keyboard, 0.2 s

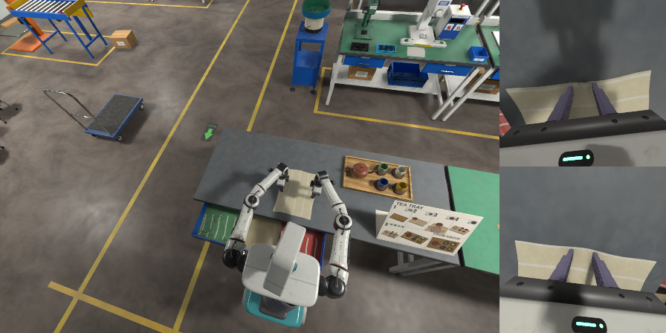R 326 1470 643, -4 100 1, -28 0 -96, 46. L 116 1470 703, 5 100 -1, 27 0 96, 46. Base. Camera 2284, -7 85 52, 100 8 0

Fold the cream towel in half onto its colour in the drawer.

R> x4 L> x3
